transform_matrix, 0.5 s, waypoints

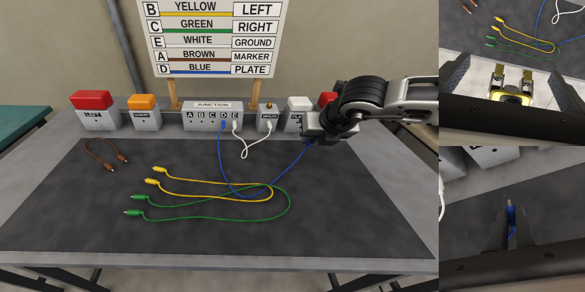R 509 -255 55, 50 -4 -87, -8 -100 0, 12. L 431 107 430, 0 0 -100, 0 -100 0, 110. Base. Head 0 43. Camera 123 0 387, 73 0 -68, 0 -100 0
right matrix: 0.864 -0.081 0.497 0.509 -0.071 -0.997 -0.039 -0.255 0.498 -0.001 -0.867 0.055; gripper: 0.012
left matrix: 1.000 0.002 0.002 0.431 0.002 -1.000 -0.001 0.107 0.002 0.001 -1.000 0.430; gripper: 0.110
base: 0.000 0.000 0.000
head: 0.001 0.749

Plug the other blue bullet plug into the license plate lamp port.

right matrix: 0.866 -0.004 0.500 0.557 -0.003 -1.000 -0.002 -0.255 0.500 0.000 -0.866 0.053; gripper: 0.000
left matrix: 1.000 0.002 0.001 0.431 0.002 -1.000 -0.001 0.107 0.001 0.001 -1.000 0.430
